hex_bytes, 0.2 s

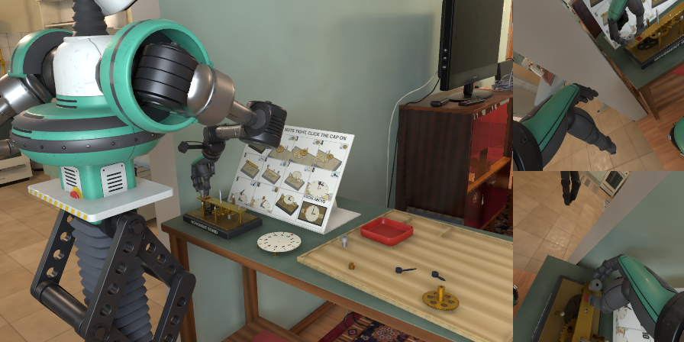R -193 473 1387, 1 100 0, -53 0 85, 33, tips 15 23 125, 23 70 125, 6 71 125, -10 41 58, -22 41 52. L -454 448 1377, 0 100 0, -68 0 -73, 96, tips 15 12 123, 21 -106 124, 4 -106 125, -13 -107 122, -28 -104 102. Base. Camera 1390, -1 29 96, 100 5 0

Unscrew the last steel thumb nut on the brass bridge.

81080280B7F9800B8AA1480080080080080080080080080080180582F7FD7FB824800800800800800800000800800800800800800800800800800800800800800800800800800
